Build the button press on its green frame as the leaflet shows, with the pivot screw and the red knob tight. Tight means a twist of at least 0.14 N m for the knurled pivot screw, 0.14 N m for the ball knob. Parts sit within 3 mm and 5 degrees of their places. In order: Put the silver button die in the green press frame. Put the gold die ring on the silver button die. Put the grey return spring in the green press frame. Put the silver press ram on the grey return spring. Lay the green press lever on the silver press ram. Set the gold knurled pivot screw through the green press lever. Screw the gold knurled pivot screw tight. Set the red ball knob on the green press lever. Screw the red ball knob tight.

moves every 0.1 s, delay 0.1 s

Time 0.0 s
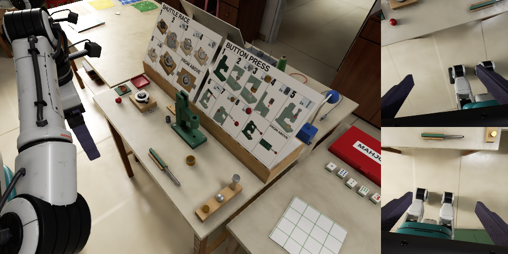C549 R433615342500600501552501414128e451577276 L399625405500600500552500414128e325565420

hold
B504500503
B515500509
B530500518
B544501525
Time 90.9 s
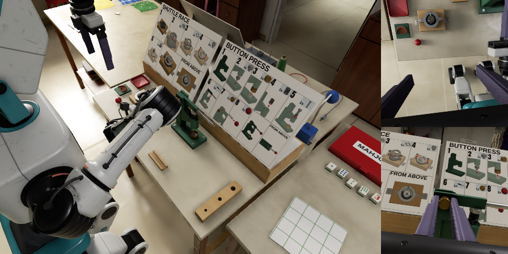C549 R485660425578499562562500422023e478606360 L416625440500600500567500426128e341565441

R502499501
hold
R502500500
R502500500
R503500501
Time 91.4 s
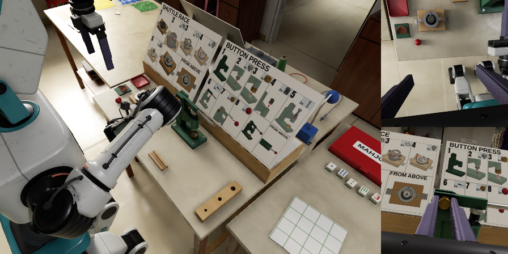C549 R485660425578499562562500422023e478606360 L416625440500600500567500426128e341565441

hold
R501500500
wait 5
R501500499500500500506
hold
hold
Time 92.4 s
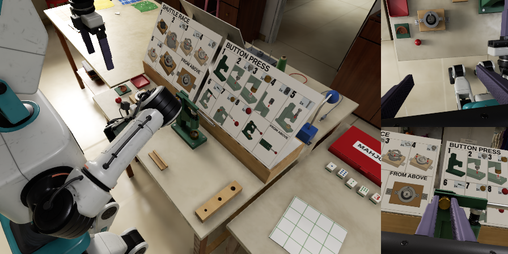C549 R485660425578499562562500422023e478606360 L416625440500600500567500426128e341565441

hold
hold
R501500500
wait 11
R501500500502500501500
R501500500506500505500
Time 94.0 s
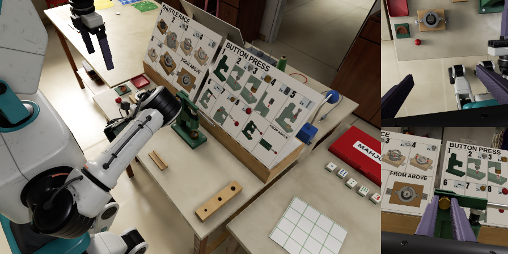C549 R485660425578499562562500422023e478606360 L416625440500600500567500426128e341565441

R501500500510500508500
R501500500512500509500
R501500500512500509500
R501500500512500510500
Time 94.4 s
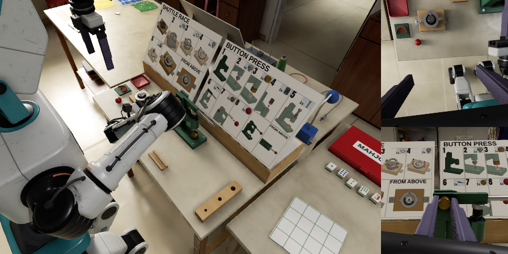C549 R485660425578499562561519423023e481609359 L416625440500600500567500426128e341565441

R501500500512500510500
R501500500513500510500
R501500500513500509500
R501500500512500509500
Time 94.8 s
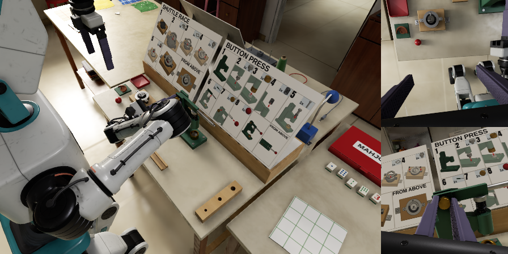C549 R485661425578499562557541429023e484613357 L416625440500600500567500426128e341565441

R501500500512500510500
R501500500512500510500
R501500500512500509500
R501500500512500509500
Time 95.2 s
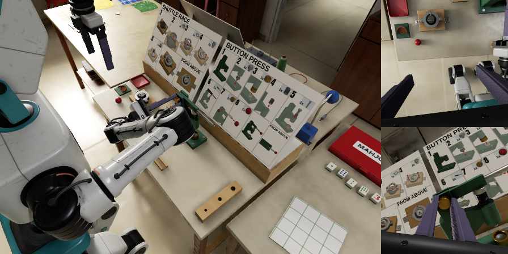C549 R485661425578499562550561438023e487618354 L416625440500600500567500426128e341566441

R501500500513500510500
R501500500513500510500
R501500500512500509500
R501500500512500509500
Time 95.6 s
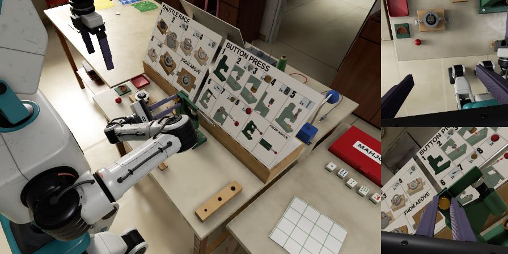C549 R485661426578499562540578451023e489623352 L416625440500600500567500426128e341566441

R501500500511501508500
R501500500506500505500
hold
hold
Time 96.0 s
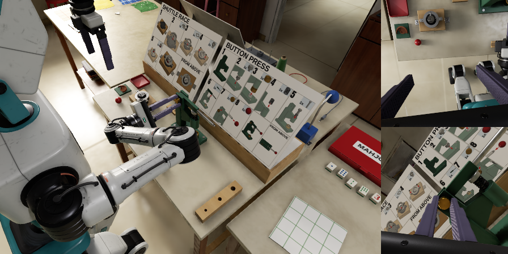C549 R485661426578499562532586461023e492631349 L416625440500600500567500426128e341566441

hold
R501500500506501504500
R501500500513501510500
R501500500517500513500
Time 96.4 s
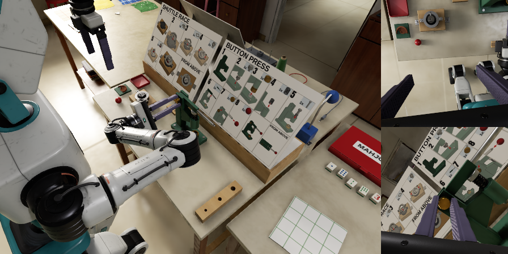C549 R485661426579499562528590467023e492634347 L416625440500600500567500426128e341565441

R501500500518500514500
R501499500518500514500
R501499500518500514500
R501499500513500510500
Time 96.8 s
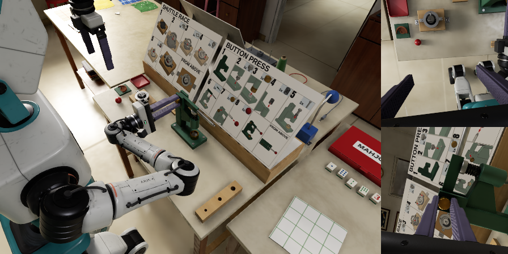C549 R485660426579499562507599492023e491655338 L416625440500600500567500426128e341566441

hold
hold
R500500500500500500514
hold
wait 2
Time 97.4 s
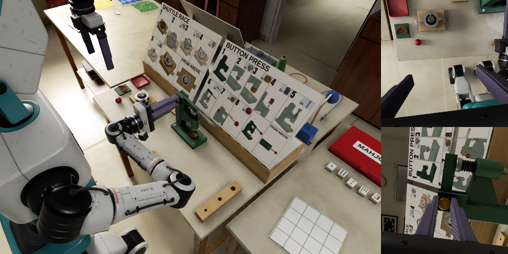C549 R485660426579499562501600500023e487665333 L416625440500600500567500426128e341565441

hold
hold
hold
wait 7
R500500500497500498500
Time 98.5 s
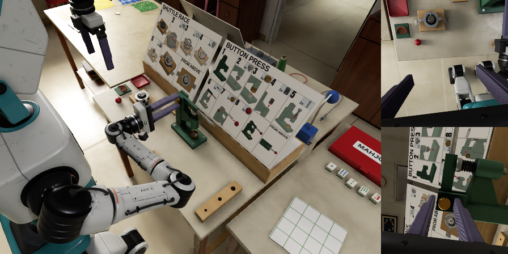C549 R485660426579499562501600500037e487665333 L416625440500600500567500426128e341565441

R500500500488500491500
R500500500480500484500
R500501500476500481500
R501500500475500481500
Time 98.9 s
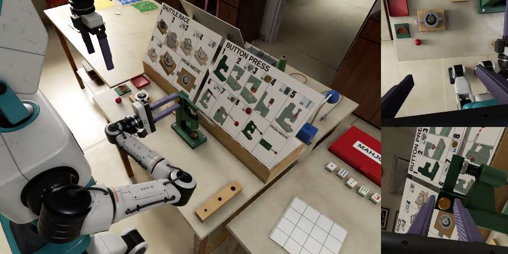C549 R485660426578499562514598484037e488663334 L416625440500600500567500426128e341565441

R500500500476500482500
R500500500476500482500
R500500500476501482500
R500500500476501482500
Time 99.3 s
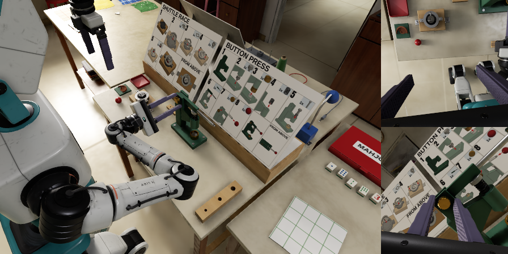C549 R485661426578499563540577451037e491658336 L416625440500600500567500426128e341565441

R500500501479500484500
R500500500489500491500
hold
R499500500500500500500
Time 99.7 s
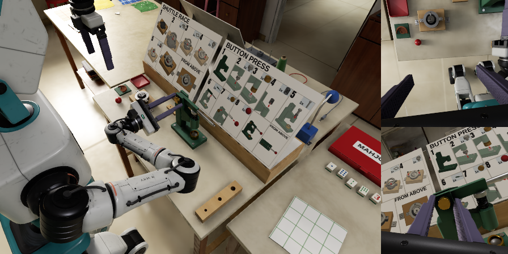C549 R485661425578499562554550432037e492653339 L416625440500600500567500426128e341565441

hold
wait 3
R500500501500500500496
R499500501
hold
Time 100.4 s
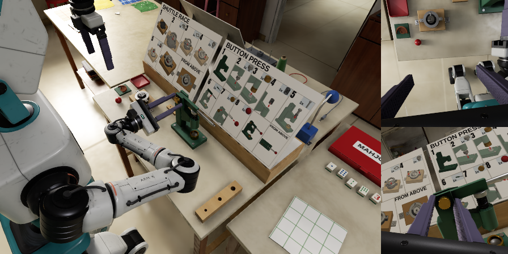C549 R485661426578499562554550432037e491653339 L416625440500600500567500426128e341565441

R501500500500500500496
hold
R501500499500500500496
hold
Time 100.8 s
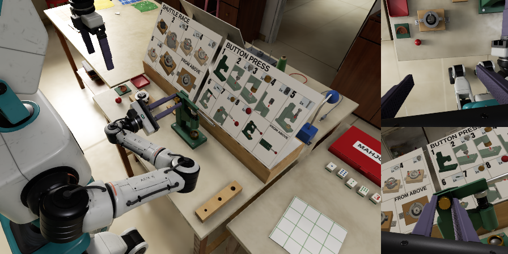C549 R485661426578499562554550432025e491653339 L416625440500600500567500426128e341565441

R500500500500500500496
hold
R500500500500500500496
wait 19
R500500500503500503500
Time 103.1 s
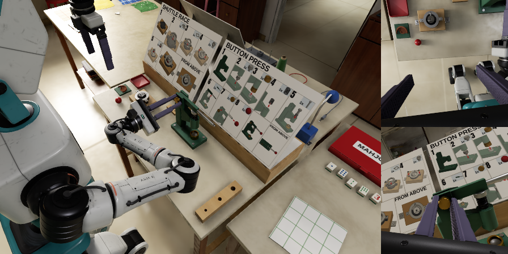C549 R485661425578499562554550432023e491653339 L416625440500600500567500426128e341565441

R500500500512500510500
R500500500520500516500
R500500500524500518500
R500500500524500518500
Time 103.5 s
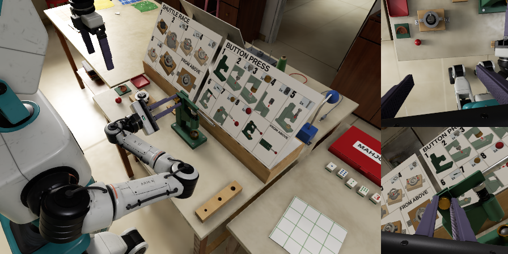C549 R485661426578499562544571445023e490658337 L416625440500600500567500426128e341565441

R500500500524500518500
R500500500524500519500
R500500500524499519500
R500500500524499518500
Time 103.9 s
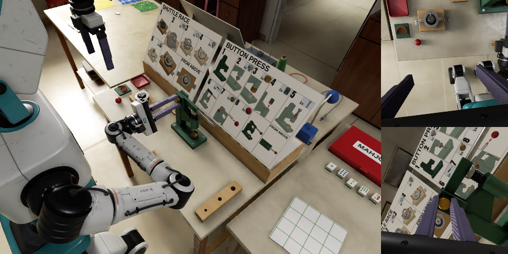C549 R485661426579499562519595477023e486666333 L416625440500600500567500426128e341565441

R500500500521500516500
R500500500511501509500
R500500500503500502500
hold
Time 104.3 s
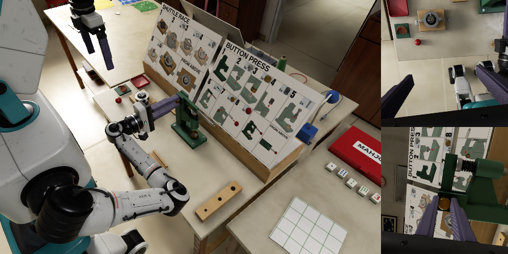C549 R485660426579499562501600500023e483672330 L416625440500600500567500426128e341565441

R500500500500500500500
R500500500500500500515
R500500500500500500513
hold
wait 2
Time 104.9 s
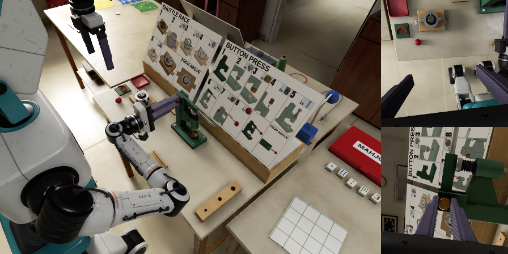C549 R485660426579499562501600501023e483673330 L416625440500600500567500426128e341565441

hold
hold
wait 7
R500500500497500498500
R500500500488500490500
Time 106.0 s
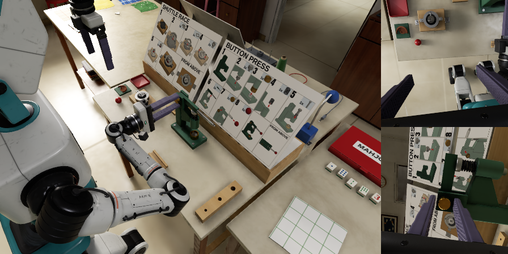C549 R485660426579499562501600500036e483673330 L416625440500600500567500426128e341565441

R500500500480500484500
R501500500476500482500
R500500500476500482500
R500500500476500481500
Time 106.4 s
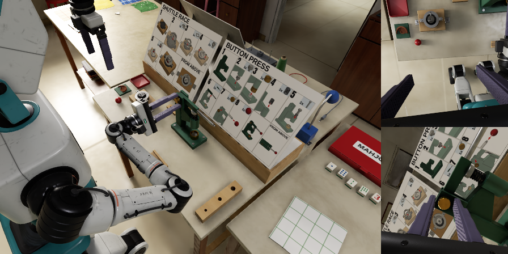C549 R485661426578499562525592471036e485669331 L416625440500600500567500426128e341565441

R500500500476500481500
R500500500476501482500
R500500500476501482500
R500500500479500484500
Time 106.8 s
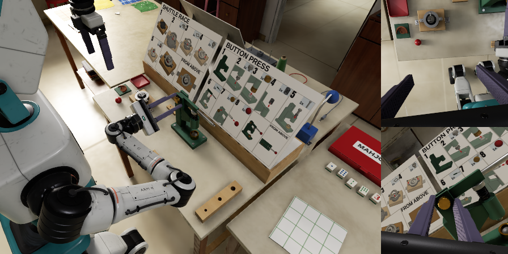C549 R485661426578499562548565441036e488665333 L416625440500600500567500426128e341565441

R500500500488500491500
hold
R500500500
hold
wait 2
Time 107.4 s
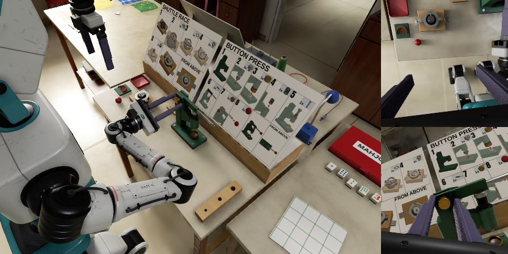C549 R485661425578499562554550432036e489662335 L416625440500600500567500426128e341565441

hold
R500500500500500500496
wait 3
R500500500500500500496
hold
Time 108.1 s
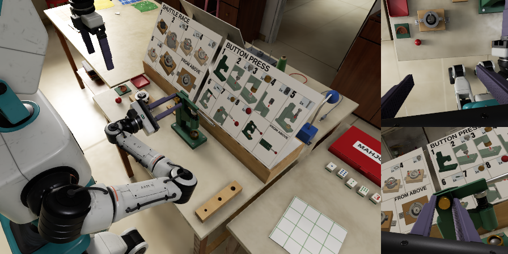C549 R485661425578499562554550432032e489662335 L416625440500600500567500426128e341565441

R500500500500500500496
hold
R500500500500500500496
hold
R500500500500500500496
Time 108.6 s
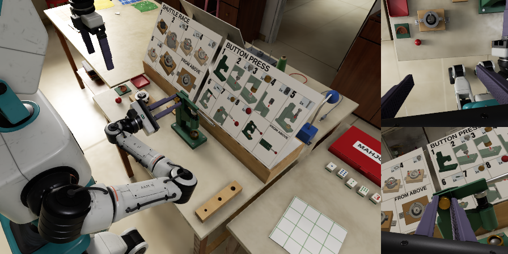C549 R485661426578499562554549432023e489662335 L416625440500600500567500426128e341565441

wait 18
R500500500503500503500
R500500500512500510500
R500500500521500516500
R500500500524500518500
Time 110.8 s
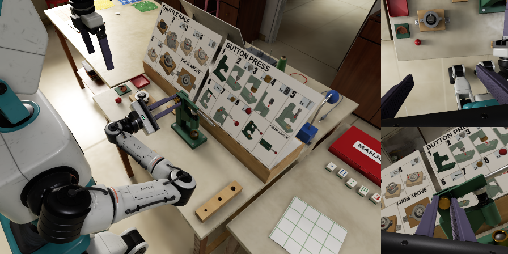C549 R485661426578500562549563439023e488664334 L416625440500600500567500426128e341565441

R500500500524500518500
R500500500524500518500
R500500500524500518500
R500500500524500519500
